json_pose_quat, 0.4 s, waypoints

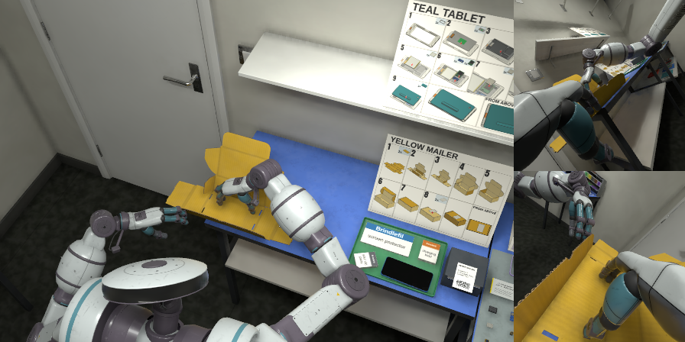R 728 57 822, 1 2 -100, 4 100 2, 105, tips 21 -5 153, 30 121 154, 6 120 154. L 576 247 807, 35 -46 -82, -49 65 -58, 85, tips 21 -5 153, 30 -110 155, 6 -111 155. Base. Camera -277 -493 2487, 56 25 -79, 34 -94 -6
{"right": {"position": [0.728, 0.057, 0.822], "rotation": [0.003, 0.021, 1.000, 0.009], "gripper": 0.105, "thumb": [0.021, -0.005, 0.153], "index": [0.030, 0.121, 0.154], "middle": [0.006, 0.120, 0.154]}, "left": {"position": [0.576, 0.247, 0.807], "rotation": [0.097, -0.301, 0.904, -0.287], "gripper": 0.085, "thumb": [0.021, -0.005, 0.153], "index": [0.030, -0.110, 0.155], "middle": [0.006, -0.111, 0.155]}, "base": [0.000, 0.000, 0.000]}

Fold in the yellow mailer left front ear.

{"right": {"position": [0.728, 0.057, 0.813], "rotation": [-0.002, 0.021, 1.000, 0.004], "gripper": 0.090, "thumb": [0.023, 0.000, 0.155], "index": [0.030, 0.120, 0.154], "middle": [0.005, 0.118, 0.155]}, "left": {"position": [0.578, 0.257, 0.805], "rotation": [0.096, -0.301, 0.905, -0.286], "gripper": 0.086, "middle": [0.005, -0.112, 0.155]}}
